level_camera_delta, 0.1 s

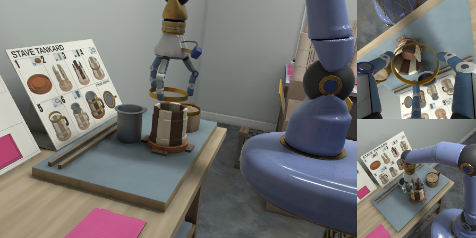R -9 219 841, -1 100 -1, -98 -1 -21, 99, tips 0 -61 147, 49 27 147, -49 27 146. Base. Camera 1220, 3 33 94, 100 -9 0

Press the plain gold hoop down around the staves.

R508519530501500499485t500529498i463480491m537480491 B500500500
